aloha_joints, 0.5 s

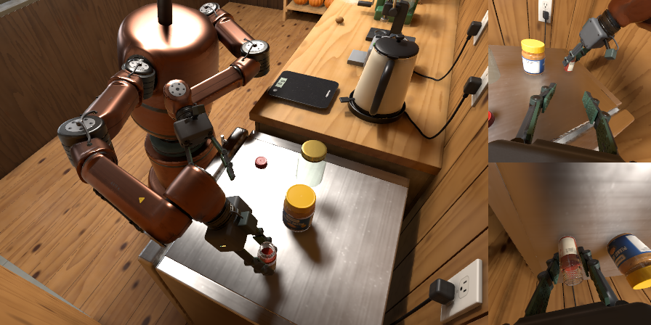R joints 91 91 -72 57 -66 69 -29, 769 -579 52, 48 13 -87, -25 97 0, 41. L joints 113 -7 -74 83 25 -78 -93, 568 -454 91, 74 -52 -42, -57 -82 0, 65. Torso joints 167. Camera 876 -834 704, -33 57 -76, 89 46 -5
[1.971, -0.116, -1.290, 1.455, 0.431, -1.362, -1.629, 0.47, 1.585, 1.582, -1.251, 0.988, -1.148, 1.210, -0.498, 0.30, 0.167]

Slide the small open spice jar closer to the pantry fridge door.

[1.971, -0.116, -1.290, 1.456, 0.431, -1.362, -1.628, 0.47, 1.588, 1.620, -1.246, 1.050, -1.153, 1.211, -0.466, 0.22, 0.167]
